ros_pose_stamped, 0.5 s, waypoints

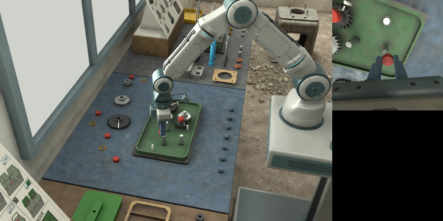R 567 143 79, 0 0 -100, -40 92 0, 24. Base. Camera 281 1265 1039, 19 -78 -60, -97 -24 1
pose: {position: {x: 0.5669, y: 0.1426, z: 0.0793}, orientation: {x: -0.203, y: 0.979, z: 0.001, w: 0.002}}
gripper: {position: 0.0237}
base: {forward: 0.0000, left: 0.0000, turn_left: 0.000}

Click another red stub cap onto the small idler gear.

pose: {position: {x: 0.5888, y: 0.0198, z: 0.0806}, orientation: {x: -0.202, y: 0.979, z: 0.001, w: 0.002}}
gripper: {position: 0.0008}
base: {forward: 0.0001, left: 0.0000, turn_left: 0.000}
